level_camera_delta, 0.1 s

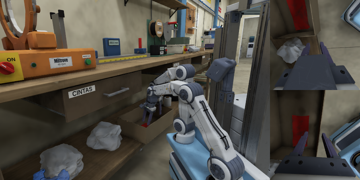R 160 512 1185, 9 98 19, 78 5 -62, 50. L 59 506 1007, -20 96 20, 70 28 -66, 36. Camera 707, -1 26 96, 100 3 0

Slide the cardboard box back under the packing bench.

R502514474504502490500 L513503443494494494500
